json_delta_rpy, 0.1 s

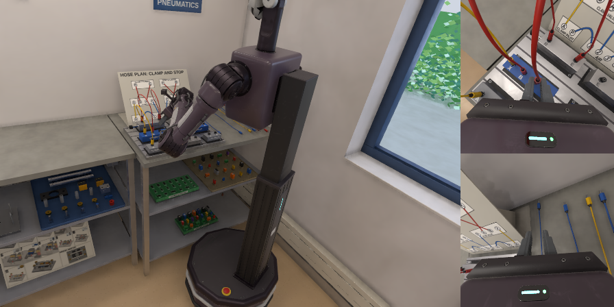R 581 -390 977, 70 5 -71, -34 -86 -39, 22. L 526 61 948, 55 15 -82, 26 -96 0, 12. Base. Camera -458 1032 1612, 43 -75 -51, -82 -56 14

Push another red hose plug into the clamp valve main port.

{"right": {"position": {"x": 4.7, "y": -13.2, "z": -4.9}, "rotation": {"roll": -3.7, "pitch": -0.9, "yaw": 0.2}}, "left": {"grip": 0.00}}
